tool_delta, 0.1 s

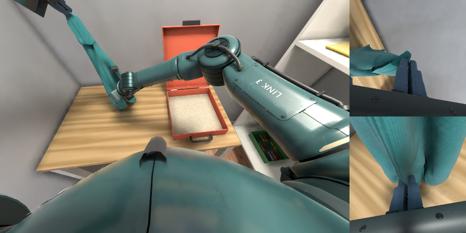R -278 407 434, -57 70 42, 59 -1 81, 3. L -330 85 468, -11 63 77, 47 -65 60, 3. Base. Camera 534, 0 80 60, 100 0 0

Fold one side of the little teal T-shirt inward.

R469501515502499499498 L471480510502498499497
